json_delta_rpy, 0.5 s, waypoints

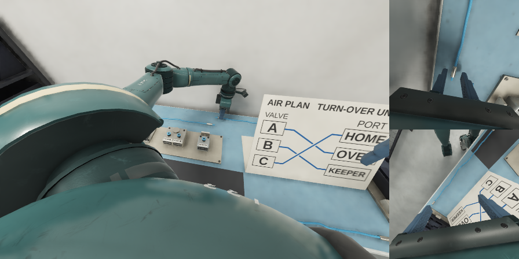R 397 -126 291, 0 0 -100, 0 100 0, 110. L 544 356 32, -3 4 -100, -80 -60 0, 32. Base. Head 48 48. Camera 82 59 500, 45 50 -74, 74 -67 0

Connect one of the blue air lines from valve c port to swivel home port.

{"right": {"position": {"x": -0.1, "y": -0.1, "z": -0.2}}, "left": {"position": {"x": -0.5, "y": 2.7, "z": -22.2}, "rotation": {"roll": 0.0, "pitch": -0.1, "yaw": 0.0}}, "base": {"forward": -0.1, "left": -0.1, "turn_left": 0.0}}
